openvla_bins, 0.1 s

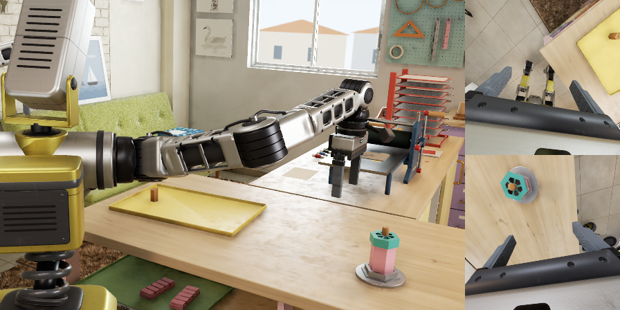R 256 69 1162, -5 97 25, -51 19 -84, 107. L -499 -100 1410, -4 97 25, 98 -1 19, 110. Base. Camera 569, 4 -97 -25

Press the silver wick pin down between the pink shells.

done
